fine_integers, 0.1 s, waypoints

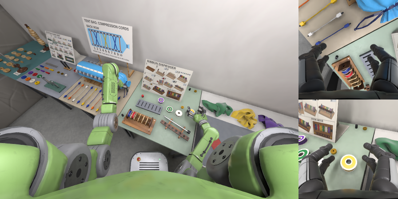R 485 -374 77, 91 4 -42, 4 -100 0, 77, tips 18 -47 147, 18 46 146, -18 46 146, -18 -46 147. L 585 244 170, 7 5 -100, 60 -80 0, 110, tips 18 63 147, 18 -63 147, -18 -62 147, -18 63 147. Base. Head 0 57. Camera 102 0 823, 54 0 -84, 0 -100 0
48474,-37370,7660,-26229,-500,-16800,7706,1842,-4674,14668,1842,4632,14638,-1842,4608,14618,-1842,-4649,14674,58521,24398,16955,-29476,-9905,-1319,10993,1830,6320,14686,1842,-6273,14679,-1842,-6222,14692,-1842,6298,14707,0,0,0,15,9987

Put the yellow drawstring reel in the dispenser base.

48474,-37370,5160,-26269,-509,-16791,6918,1842,-4426,14668,1842,4283,14638,-1842,4349,14656,-1842,-4299,14674,58557,24395,16924,-29502,-10099,-1186,10930,1831,6320,14688,1842,-6287,14669,-1842,-6175,14682,-1842,6335,14699,12,-38,-1,-11,9988
